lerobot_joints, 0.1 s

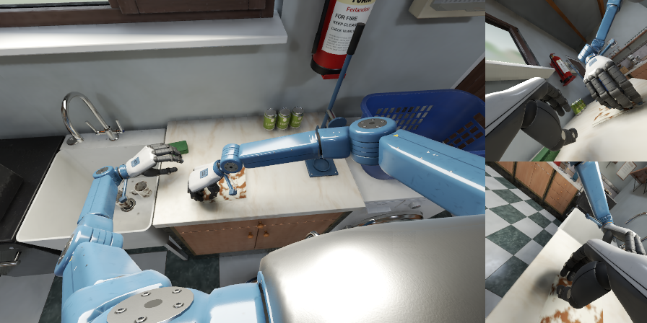R joints 62 0 -103 76 71 -35 -11, 545 306 923, 0 0 -100, 0 100 0, 22, tips 22 45 176, 30 89 177, 6 88 177, -18 85 173, -39 88 155. L joints 26 39 -23 38 142 -91 -116, 688 434 977, 28 -77 -58, -20 54 -82, 44, tips 21 -34 177, 30 -99 178, 6 -99 178, -18 -100 173, -39 -103 155. Torso joints 651. Camera 122 185 1791, 56 -5 -82, -9 -100 0
{"right_j1.pos": 61.8, "right_j2.pos": 0.3, "right_j3.pos": -103.2, "right_j4.pos": 75.9, "right_j5.pos": 71.2, "right_j6.pos": -34.9, "right_j7.pos": -11.2, "right_grip.pos": 16, "right_thumb_x.pos": 21.9, "right_thumb_y.pos": 45.3, "right_thumb_z.pos": 175.6, "right_index_x.pos": 29.7, "right_index_y.pos": 88.6, "right_index_z.pos": 177.3, "right_middle_x.pos": 5.6, "right_middle_y.pos": 88.2, "right_middle_z.pos": 176.7, "right_ring_x.pos": -17.8, "right_ring_y.pos": 85.1, "right_ring_z.pos": 172.5, "right_little_x.pos": -39.2, "right_little_y.pos": 87.9, "right_little_z.pos": 155.3, "left_j1.pos": 26.3, "left_j2.pos": 39.2, "left_j3.pos": -23.3, "left_j4.pos": 38.2, "left_j5.pos": 142.0, "left_j6.pos": -90.8, "left_j7.pos": -115.9, "left_grip.pos": 32, "left_thumb_x.pos": 21.2, "left_thumb_y.pos": -33.8, "left_thumb_z.pos": 176.6, "left_index_x.pos": 29.9, "left_index_y.pos": -99.3, "left_index_z.pos": 177.9, "left_middle_x.pos": 5.6, "left_middle_y.pos": -99.2, "left_middle_z.pos": 178.0, "left_ring_x.pos": -17.7, "left_ring_y.pos": -100.2, "left_ring_z.pos": 172.8, "left_little_x.pos": -39.3, "left_little_y.pos": -102.7, "left_little_z.pos": 155.1, "t1.pos": 651.1}

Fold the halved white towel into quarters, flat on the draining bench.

{"right_j1.pos": 61.8, "right_j2.pos": 0.2, "right_j3.pos": -103.2, "right_j4.pos": 75.7, "right_j5.pos": 71.3, "right_j6.pos": -35.0, "right_j7.pos": -11.2, "right_grip.pos": 17, "right_thumb_x.pos": 21.9, "right_thumb_y.pos": 44.2, "right_thumb_z.pos": 175.9, "right_index_x.pos": 29.7, "right_index_y.pos": 89.0, "right_index_z.pos": 177.4, "right_middle_x.pos": 5.6, "right_middle_y.pos": 89.2, "right_middle_z.pos": 177.8, "right_ring_x.pos": -17.9, "right_ring_y.pos": 85.3, "right_ring_z.pos": 172.5, "right_little_x.pos": -39.2, "right_little_y.pos": 88.2, "right_little_z.pos": 155.3, "left_j1.pos": 26.3, "left_j2.pos": 39.2, "left_j3.pos": -23.3, "left_j4.pos": 38.1, "left_j5.pos": 142.0, "left_j6.pos": -90.8, "left_j7.pos": -115.9, "left_grip.pos": 33, "left_thumb_x.pos": 21.3, "left_thumb_y.pos": -33.6, "left_thumb_z.pos": 176.6, "left_index_x.pos": 29.9, "left_index_y.pos": -99.4, "left_index_z.pos": 177.9, "left_middle_x.pos": 5.7, "left_middle_y.pos": -99.6, "left_middle_z.pos": 178.0, "left_ring_x.pos": -17.7, "left_ring_y.pos": -100.2, "left_ring_z.pos": 172.8, "left_little_x.pos": -39.3, "left_little_y.pos": -103.2, "left_little_z.pos": 155.1, "t1.pos": 651.1}
